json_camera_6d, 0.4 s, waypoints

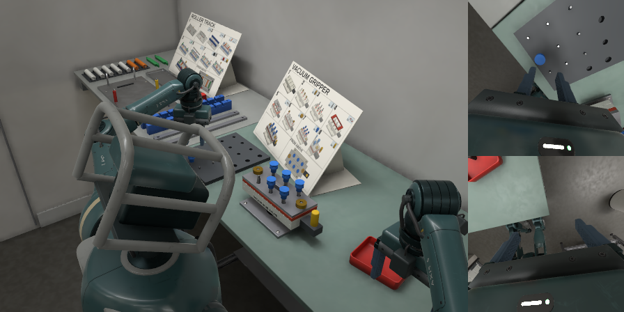R 299 242 766, 1 84 54, 57 44 -69, 110. L -128 -49 1402, 2 84 54, 99 7 -15, 40. Base. Camera 821, -1 -84 -54
{"right": {"position": [0.299, 0.242, 0.766], "rotation": [0.822, -0.314, 0.476, 0.570, 0.444, -0.691], "gripper": 0.110}, "left": {"position": [-0.128, -0.049, 1.402], "rotation": [0.163, -0.534, 0.829, 0.987, 0.075, -0.145], "gripper": 0.040}, "base": [0.000, 0.000, 0.000]}

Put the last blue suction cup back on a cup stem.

{"right": {"position": [0.300, 0.242, 0.766], "rotation": [0.822, -0.314, 0.476, 0.570, 0.444, -0.691], "gripper": 0.110}, "left": {"position": [-0.142, -0.024, 1.431], "rotation": [0.178, -0.537, 0.824, 0.984, 0.085, -0.157], "gripper": 0.040}, "base": [0.000, 0.000, 0.000]}
